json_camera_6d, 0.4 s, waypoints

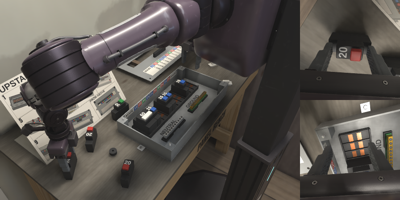R 176 -161 1154, 1 76 65, 72 45 -54, 62. L -261 188 846, 1 76 65, 0 -65 76, 60. Base. Camera 1572, -1 -76 -65
{"right": {"position": [0.176, -0.161, 1.154], "rotation": [0.696, -0.468, 0.544, 0.718, 0.445, -0.535], "gripper": 0.062}, "left": {"position": [-0.261, 0.188, 0.846], "rotation": [-1.000, 0.006, 0.009, 0.002, -0.651, 0.759], "gripper": 0.060}, "base": [0.000, 0.000, 0.000]}

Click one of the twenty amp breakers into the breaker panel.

{"right": {"position": [0.228, -0.223, 1.222], "rotation": [0.820, -0.375, 0.432, 0.572, 0.527, -0.628], "gripper": 0.062}, "left": {"position": [-0.261, 0.191, 0.848], "rotation": [-1.000, 0.007, 0.008, 0.002, -0.652, 0.758], "gripper": 0.020}, "base": [0.000, 0.000, 0.000]}
